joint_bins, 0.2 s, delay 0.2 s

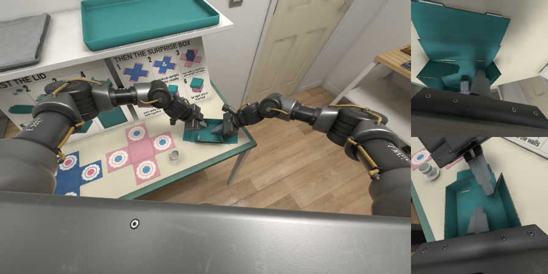R joints 64 26 -89 86 -40 6 51, 523 -14 23, 0 72 -69, 100 0 0, 0. L joints 71 25 -95 93 -43 -15 53, 552 37 30, 22 -50 -84, 97 0 26, 0. Torso joints 755. Base. Head 3 59. Camera 117 4 635, 52 3 -85, 6 -100 0

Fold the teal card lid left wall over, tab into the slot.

128 128 128 128 128 128 128 0 132 137 124 127 132 137 123 0 128 128 128 128 128 128
